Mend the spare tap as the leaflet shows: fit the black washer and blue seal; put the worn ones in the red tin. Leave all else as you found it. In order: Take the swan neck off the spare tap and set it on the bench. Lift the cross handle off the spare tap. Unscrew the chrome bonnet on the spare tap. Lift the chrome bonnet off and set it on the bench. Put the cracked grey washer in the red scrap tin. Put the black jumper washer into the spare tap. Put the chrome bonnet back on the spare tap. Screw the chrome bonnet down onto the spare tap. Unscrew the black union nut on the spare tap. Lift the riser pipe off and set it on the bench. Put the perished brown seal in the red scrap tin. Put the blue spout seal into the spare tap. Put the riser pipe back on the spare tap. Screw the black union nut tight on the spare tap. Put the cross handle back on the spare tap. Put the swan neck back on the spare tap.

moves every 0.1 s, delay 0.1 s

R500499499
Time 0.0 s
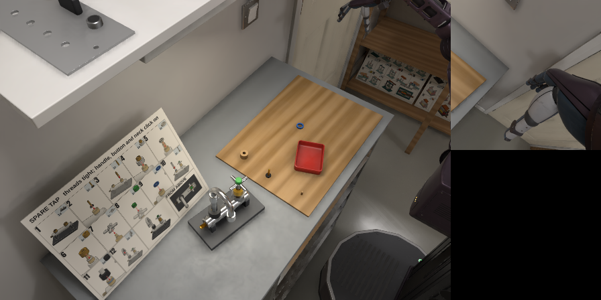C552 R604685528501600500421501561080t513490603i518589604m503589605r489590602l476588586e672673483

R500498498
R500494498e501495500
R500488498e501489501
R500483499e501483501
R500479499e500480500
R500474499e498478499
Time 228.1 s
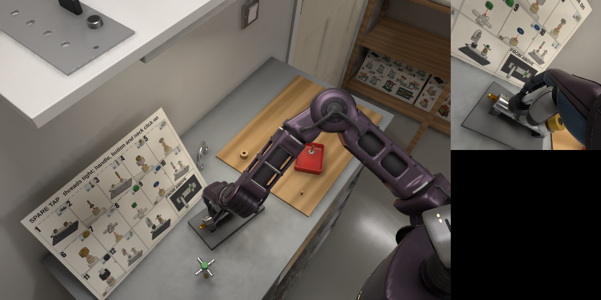C552 R489717370501600500435501576027t512520604i520560605m505559605r492534553l482533548e553640386

R501500498500444500500r500500498l500500498
R501500498499451500500
R501500498499459500500r500500498l500501498
R501500498500465500500
R501500498500474500500
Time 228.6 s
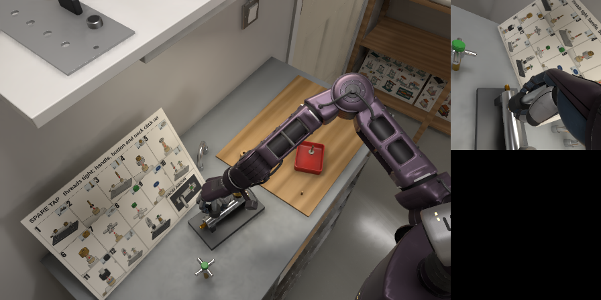C552 R488717370501600500400501494027t512520604i521560605m505559605r492533550l482534545e567645399

R501500498500487500500r500501498l500501499
hold
hold
hold
R501500498500502499500t502514496i499492498m500492497
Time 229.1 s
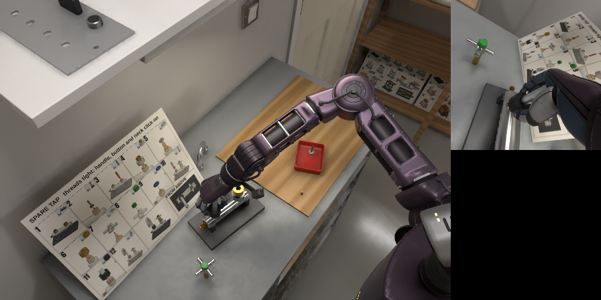C552 R488717370500600501405500470027t512520604i521560605m505559605r492534548l482535543e568647401

R501500498500506499500t501500500i500499500m500499500e499498499
R501500498500517499500t500498500i500502500m500502500e499503501
R501500498500529499500t500496500i500504500m500504500e498509502
R500500499500537499500t501492500i499507500m500507500r500500502l500500501
R499500499500543500500t501494500i499507500m500506500r500498503l500498504
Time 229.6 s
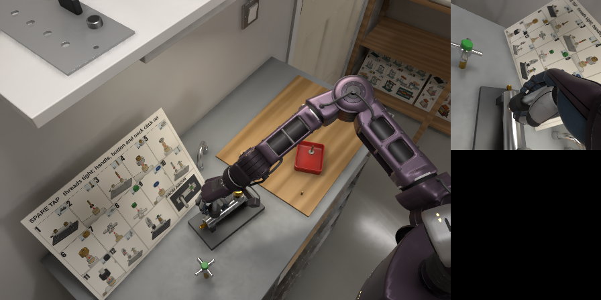C552 R489717370501600500400501499034t512517604i521564605m505563605r492534548l482535543e568649401

R499500498500547500500i499502500m500503500r500499505l500499503
R499500498500548500500r500500503l501498503e472494478
R500500499501548500500t500500501i500498500m500499500r500500502l501499503e468483468
R500499499501548499500r500500502e467479461
R500499498501549499500t500501500e467475452
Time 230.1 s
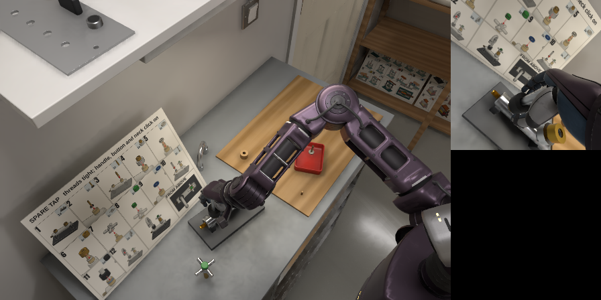C552 R489717371500600499433501574042t513511605i520567605m505567605r492533553l482533548e557646392

R501499499501549499500l500500501e469482452
R501498499501549500500r500500501l500500501e473495460
R501499499501549499500e475499458
R501500499500541499500r500501501e479497458
R500499498500522500500
